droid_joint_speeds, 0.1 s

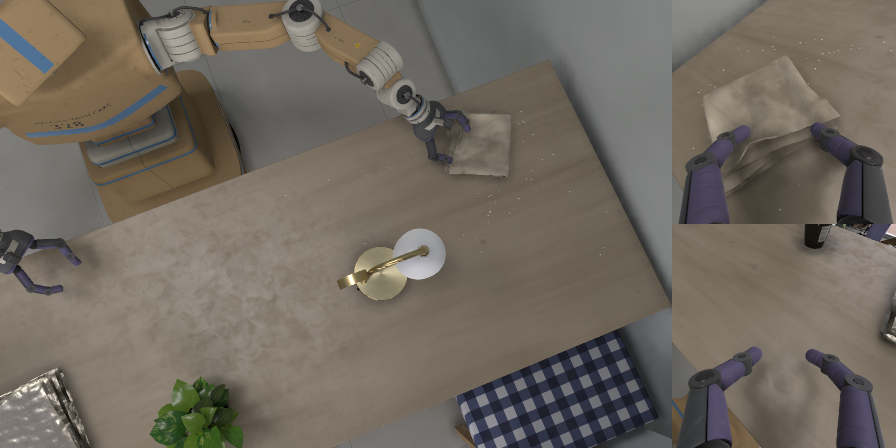R joints 130 44 -78 122 -72 1 -132, 486 -141 837, 56 44 -70, 62 -79 0, 50, tips 0 -33 146, 0 33 146. L joints 138 70 -117 50 -57 -14 -172, 514 797 773, 52 54 -66, 62 -77 -15, 69, tips 0 39 146, 0 -47 147. Torso joints 169. Camera 772 383 1937, -16 6 -99, 36 93 0

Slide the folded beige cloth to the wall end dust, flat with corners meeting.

[0.00, 0.00, 0.00, 0.00, 0.00, 0.00, 0.00, 0.60, 0.000, 0.000, 0.000, 0.000, 0.000, 0.000, -0.03, 0.07, 0.07, -0.07, 0.04, 0.20, 0.03, 0.44, 0.000, 0.000, 0.000, 0.000, 0.000, 0.000, 0.000]
